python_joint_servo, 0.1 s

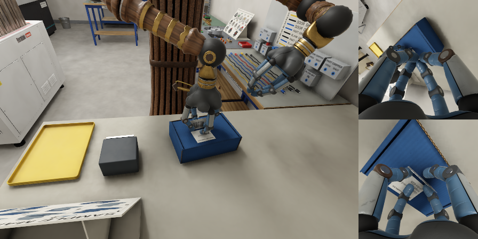R joints 14 80 -108 78 83 -70 -39, 714 34 98, 1 0 -100, -27 96 0, 39, tips 0 -30 180, 28 0 179, 0 29 179, -28 0 179. L joints 60 70 -89 95 99 -77 -42, 678 233 230, -6 -53 -85, -28 82 -49, 10, tips 0 17 178, 14 3 176, 7 -13 177, -6 0 177. Torso joints 501. Base. Camera 1204 -123 549, -76 12 -64, 10 99 6
right.servo_j([0.243, 1.388, -1.880, 1.353, 1.441, -1.225, -0.681])
right.gripper.move(0.039)
right.move_thumb(0.000, -0.030, 0.180)
right.move_index(0.028, 0.000, 0.179)
right.move_middle(0.000, 0.029, 0.179)
right.move_ring(-0.028, 0.000, 0.179)
left.servo_j([1.043, 1.225, -1.554, 1.663, 1.723, -1.352, -0.735])
left.gripper.move(0.010)
left.move_thumb(0.000, 0.017, 0.178)
left.move_index(0.014, 0.003, 0.176)
left.move_middle(0.007, -0.013, 0.177)
left.move_ring(-0.006, 0.000, 0.177)
torso.move(0.501)
base.move(0.000, 0.000, 0.000)

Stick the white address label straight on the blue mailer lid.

right.servo_j([0.249, 1.393, -1.872, 1.363, 1.448, -1.238, -0.683])
right.gripper.move(0.047)
right.move_thumb(0.000, -0.035, 0.181)
right.move_middle(0.005, 0.032, 0.180)
right.move_ring(-0.038, -0.001, 0.183)
left.servo_j([1.044, 1.225, -1.553, 1.665, 1.723, -1.352, -0.734])
left.gripper.move(0.007)
left.move_thumb(0.000, 0.016, 0.178)
left.move_index(0.012, 0.002, 0.175)
left.move_middle(0.006, -0.010, 0.175)
left.move_ring(-0.005, 0.000, 0.176)
